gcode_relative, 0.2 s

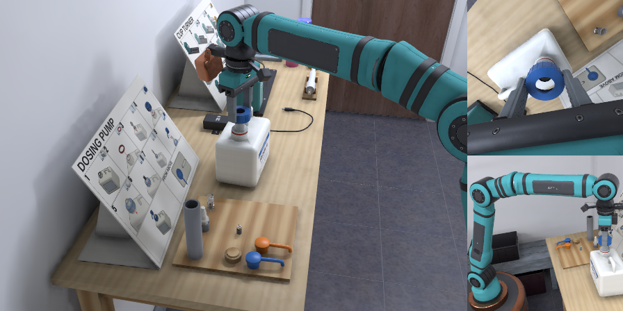R 792 -194 205, 0 1 -100, 14 99 1, 53. Camera 297 756 815, 39 -72 -57, -88 -47 -1

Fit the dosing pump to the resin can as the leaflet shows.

G91 G1 X0.1 Y0.1 Z-11.1 A0.0 B0.0 C0.0 S47.4
